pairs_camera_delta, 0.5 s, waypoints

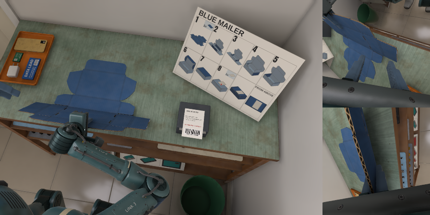R -263 52 928, 7 -20 98, -12 97 21, 3. L -519 -46 885, 56 40 72, -82 13 56, 50. Base. Camera 984, 1 -40 -92

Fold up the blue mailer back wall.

R: position x=+2 y=-21 z=-4 rotation rx=-13.9 ry=-1.9 rz=+0.4 grip=-3 | L: position x=+0 y=+0 z=+0 rotation rx=-0.1 ry=+0.0 rz=+0.0 | base forward=+0 left=+0 turn_left=+0.0
